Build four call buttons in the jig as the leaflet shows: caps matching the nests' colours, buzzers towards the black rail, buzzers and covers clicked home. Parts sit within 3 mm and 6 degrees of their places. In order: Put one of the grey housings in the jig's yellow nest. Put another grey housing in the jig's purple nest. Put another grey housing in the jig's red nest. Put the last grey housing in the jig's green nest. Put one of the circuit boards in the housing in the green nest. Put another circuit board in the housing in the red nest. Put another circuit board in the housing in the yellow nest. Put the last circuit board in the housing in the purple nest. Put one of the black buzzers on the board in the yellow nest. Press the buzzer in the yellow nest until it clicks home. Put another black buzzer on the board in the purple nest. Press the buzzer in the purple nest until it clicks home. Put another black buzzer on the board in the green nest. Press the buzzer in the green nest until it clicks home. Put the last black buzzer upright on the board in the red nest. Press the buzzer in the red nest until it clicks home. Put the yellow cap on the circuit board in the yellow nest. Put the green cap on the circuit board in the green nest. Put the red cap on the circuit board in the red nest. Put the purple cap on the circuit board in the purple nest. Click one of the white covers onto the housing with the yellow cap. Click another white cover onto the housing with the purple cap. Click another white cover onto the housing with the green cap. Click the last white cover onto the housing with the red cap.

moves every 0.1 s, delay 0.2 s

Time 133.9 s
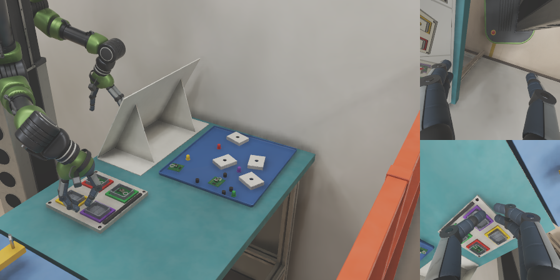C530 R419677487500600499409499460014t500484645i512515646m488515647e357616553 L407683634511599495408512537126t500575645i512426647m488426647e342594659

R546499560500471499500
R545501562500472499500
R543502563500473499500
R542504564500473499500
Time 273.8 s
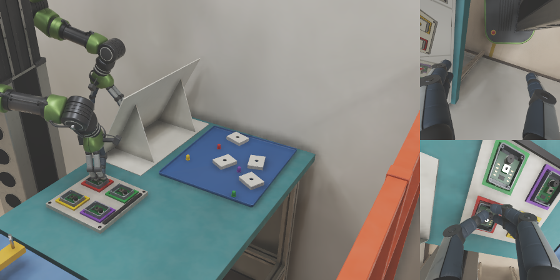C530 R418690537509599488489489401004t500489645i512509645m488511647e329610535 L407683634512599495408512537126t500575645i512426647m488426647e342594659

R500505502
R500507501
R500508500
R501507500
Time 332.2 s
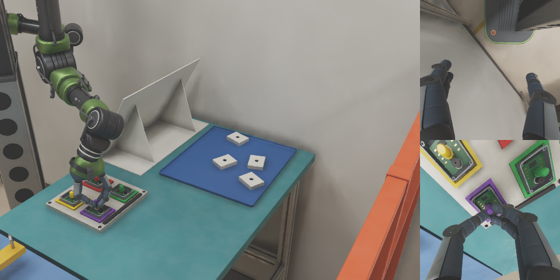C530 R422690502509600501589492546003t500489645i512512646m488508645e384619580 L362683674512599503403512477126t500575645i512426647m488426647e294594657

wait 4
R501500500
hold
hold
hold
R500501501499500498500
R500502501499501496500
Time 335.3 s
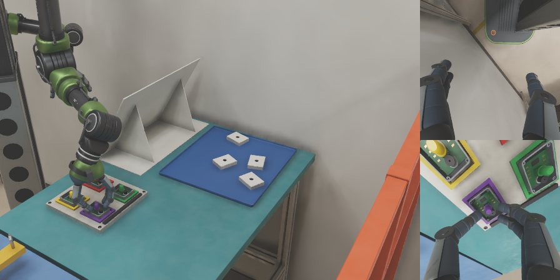C530 R422692502512599499589489545034t500474645i512526647m488525646e384619581 L362683674512599503403512477126t500575645i512426647m488426647e294594657

Rt500501500
hold
R500498501m500501500
R501492500
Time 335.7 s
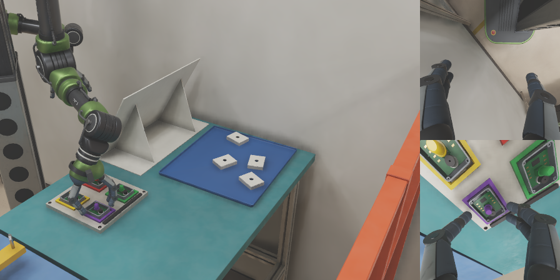C530 R422692502512599499589489545060t500459645i512537647m488536646e384619581 L362683674512599503403512477126t500575645i512426647m488426647e294594657

R503484499
R515479492
R534479483
R554483475
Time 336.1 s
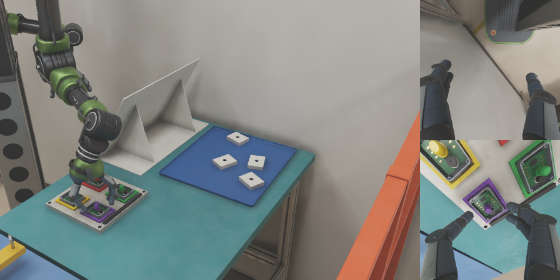C530 R422690502512599499589489545058t500461645i512537647m488537646e384619581 L362683674512599503403512477126t500575645i512426647m488426647e294594657

R569487471
R578491473
R583492477
R584494484
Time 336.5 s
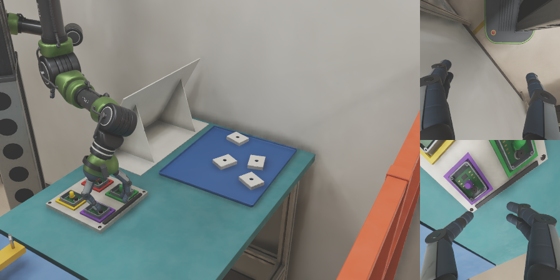C530 R436684495512599499589490545058t500461645i512537647m488537646e391620570 L362683674512599503403512477126t500575645i512426647m488426647e294594657

R585494491
R585495499500497499500
R584496507500493500500
R580497515500487500500
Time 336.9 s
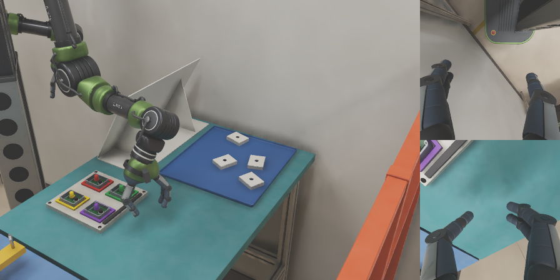C530 R464683488512599499589490545058t500461645i512537647m488537646e409617553 L362683674512599503403512477126t500575645i512426647m488426647e294594657

R576498521500481500500
R570499527500474500500
R564499532500469501500
R558500537499465501500
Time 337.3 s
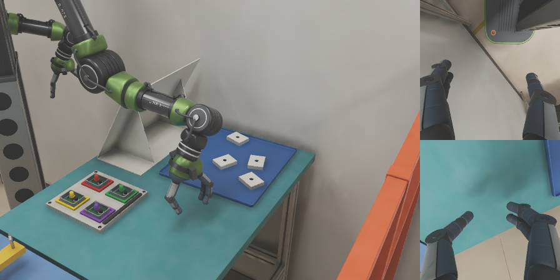C530 R491682491511599501583490556058t500461645i512537647m488537646e428610546 L362683674512599503403512477126t500575645i512426647m488426647e294594657

R553500540499463501500
R547501544499461501500
R543501545499460501500
R538502548499458501500
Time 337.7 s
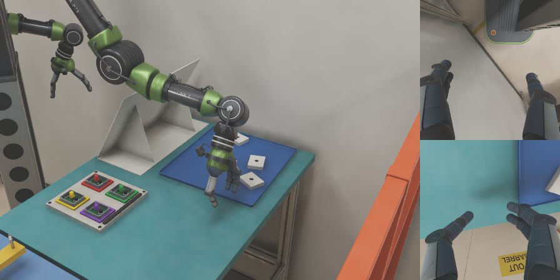C530 R512682502508600504557492582058t500462645i512537647m488537646e440604547 L362683674512599503403512477126t500575645i512426647m488426647e294594657

R535502549499457500500
R530503551498457500500
R526503552498457500500
R522504554498457500500
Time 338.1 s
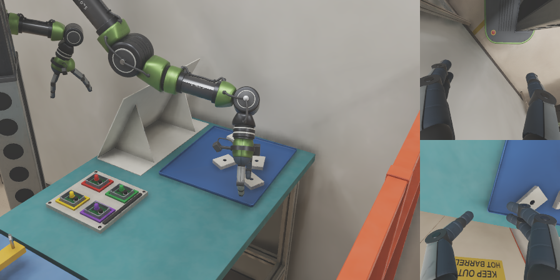C530 R526683517504600506513494599058t500461645i512537647m488537646e446601553 L362683674512599503403512477126t500575645i512426647m488426647e294594657

R519504555498456500500
R517505556498456499500
R515506556498456499500
R512507555499457499500
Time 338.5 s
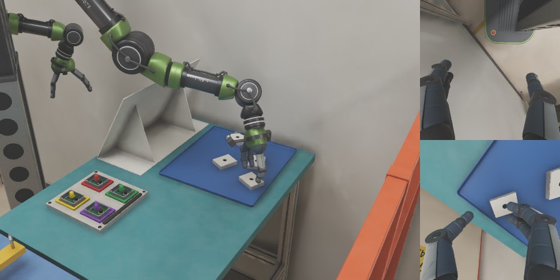C530 R534685534500600505464496593058t500461645i512537647m488537646e447602560 L362683674512599503403512477126t500575645i512426647m488426647e294594657

R508508553499459499500
R505508548499463499500
R503508542499467498500
R502508536499472498500
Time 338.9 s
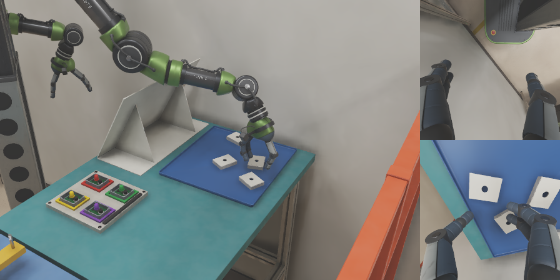C530 R539687553498600502424498565058t500462645i512537647m488537646e445604566 L362683674512599503403512477126t500575645i512426647m488426647e294594657

R501510529500477499500
R500510522500483499500
R500509514500489499500
R499507508500494499500
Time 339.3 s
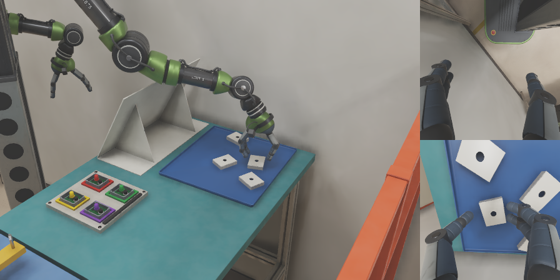C530 R541690565499600500406500535058t500462645i512537647m488537646e444605569 L362683674512599503403512477126t500575645i512426647m488426647e294594657

hold
hold
R499500500
hold
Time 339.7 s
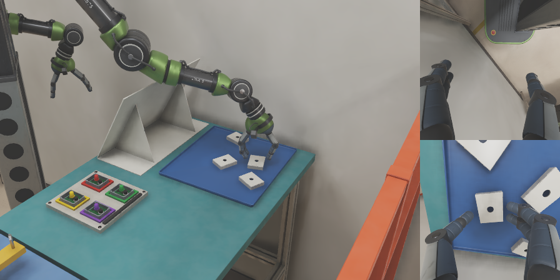C530 R541693569500600500403500525058t500462645i512537647m488537646e444604570 L362683674512599503403512477126t500575645i512426647m488426647e294594657

hold
hold
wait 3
R498498500
hold
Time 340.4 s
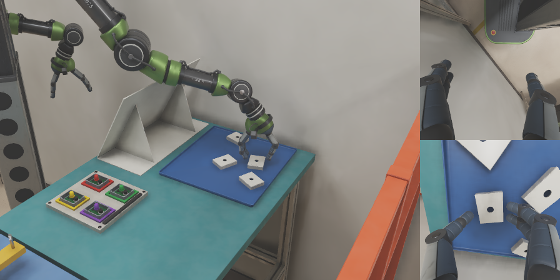C530 R541694569500600500403500525058t500462645i512537647m488537646e444604570 L362683674512599503403512477126t500575645i512426647m488426647e294594657

hold
hold
R498506500
R498513500
R498515500
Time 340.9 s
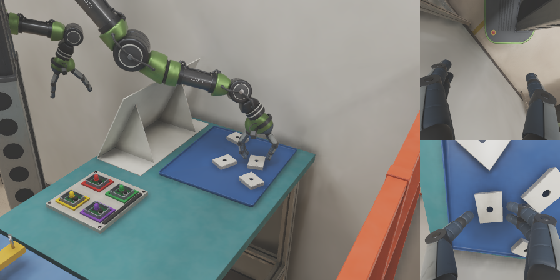C530 R541693569500600500403500525058t500462645i512537647m488537646e444604570 L362683674512599503403512477126t500575645i512426647m488426647e294594657

R498512500
hold
R499502500
hold
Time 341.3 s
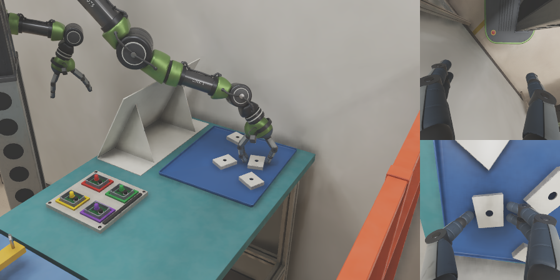C530 R541698569500600500403500525058t500462645i512537647m488537646e447602570 L362683674512599503403512477126t500575645i512426647m488426647e294594657

hold
hold
Rt500504500i500496500m500496500
Rt500505500i500495500m500495500
Rt500505500i500495500
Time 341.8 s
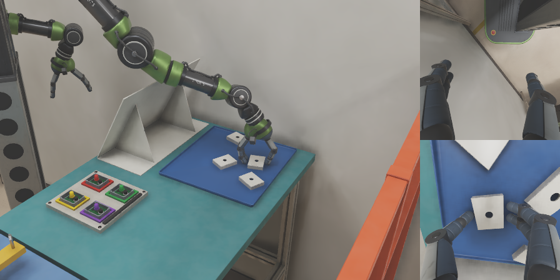C530 R541698569500600500403500525058t500462645i512537647m488537646e447602570 L362683674512599503403512477126t500575645i512426647m488426647e294594657

Rt500505500i500495500m500495500
Rt500501500i500499500m500499500
Rt500512497i500491498m500491498
Rt500523493i500482496m500483496
Rt500531488i500476493m500476493
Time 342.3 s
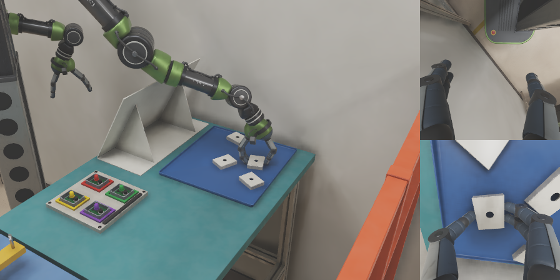C530 R541698569500600500403500525049t500466646i512532647m488532647e447602570 L362683674512599503403512477126t500575645i512426647m488426647e294594657

Rt500529489i500476493
Rt500529489i500474492m500474492
Rm500474493
R499497500
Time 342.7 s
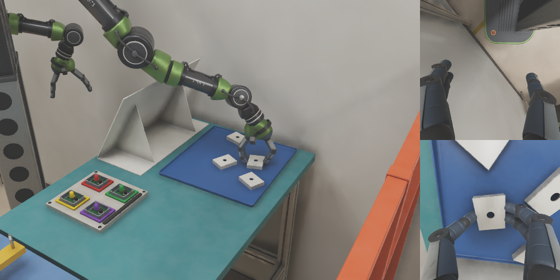C530 R541699569500600500403500525045t500470644i512532646m488532646e447602570 L362683674512599503403512477126t500575645i512426647m488426647e294594657

R499494500
R499487499
R499480496500502500500
R499472487500507500500
R498467477500514500500
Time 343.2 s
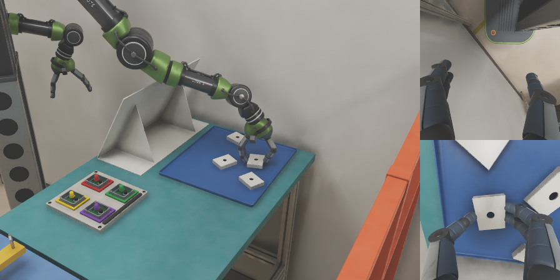C530 R541697569500600500403500525045t500470644i512531646m488531646e446603570 L362683674512599503403512477126t500575645i512426647m488426647e294594657

R498466464500521500500t500528490
R497469455500526500500
R496473449500530501500
R493477447500532501500
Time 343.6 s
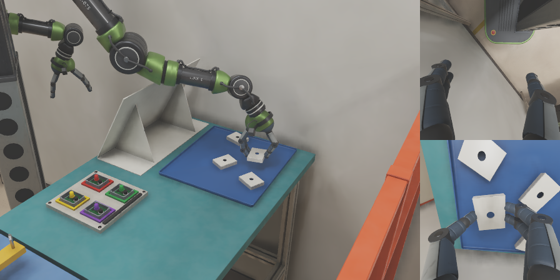C530 R540687563500600500407500537045t500470644i512531646m488531646e441606569 L362683674512599503403512477126t500575645i512426647m488426647e294594657

R491480446500532500500
R488482445499532500500
R485484446499533500500
R482485446499533500500
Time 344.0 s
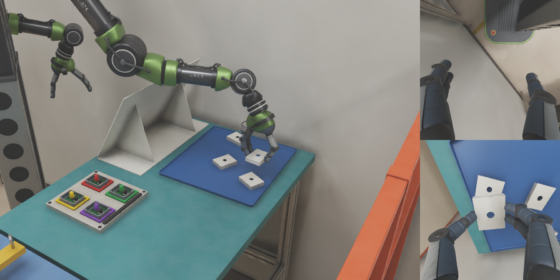C530 R539679546500600501426499567045t500470644i512531646m488531646e441606564 L362683674512599503403512477126t500575645i512426647m488426647e294594657

R479486448499533500500
R476488448500532501500
R473489450500532501500
R469490451500532501500
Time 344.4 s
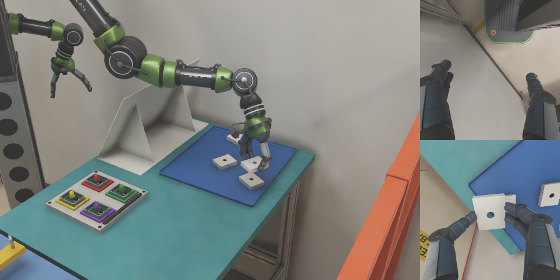C530 R533675528501600500455500589045t500470644i512531646m488531646e441606559 L362683674512599503403512477126t500575645i512426647m488426647e294594657

R465491454499532500500
R460492456499531500500
R456492459499530500500t500527491i500475493m500475493
R452494461500529501500
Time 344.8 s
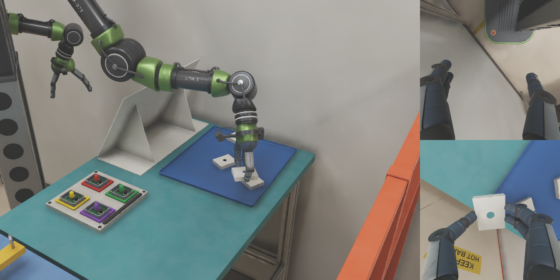C530 R524672512500600501491499600045t500470644i512531646m488531646e440606554 L362683674512599503403512477126t500575645i512426647m488426647e294594657

R447495465500528501500
R443496469500526501500
R437497474500523501500
R434498478500520501500
